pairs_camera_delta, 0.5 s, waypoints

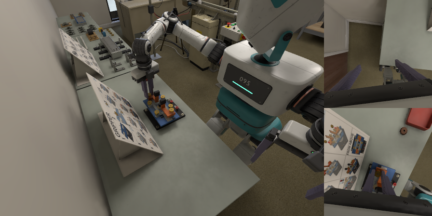R -70 -74 816, 5 68 73, 75 -51 42, 23. L 325 181 418, 5 68 73, -70 -50 51, 128. Base. Camera 651, -5 -68 -73

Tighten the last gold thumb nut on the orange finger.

R: position x=+0 y=+0 z=+0 rotation rx=+1.7 ry=+22.8 rz=+24.4 grip=+15 | L: position x=+0 y=+0 z=+0 | base forward=+0 left=+0 turn_left=+0.0
